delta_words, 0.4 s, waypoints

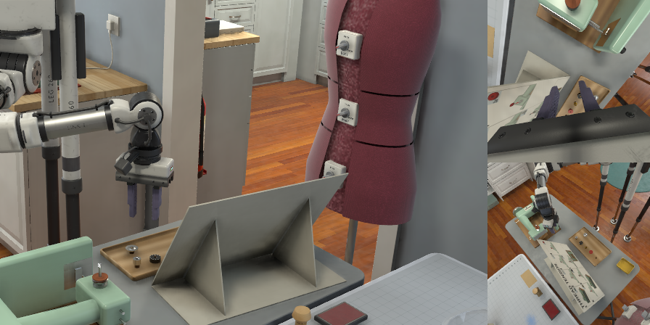R -163 690 1428, 0 100 0, -98 0 18, 38. Base. Camera 901, 3 37 93, 100 -7 0

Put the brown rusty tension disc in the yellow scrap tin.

R left 58 down 2 near 116 tipaway 0
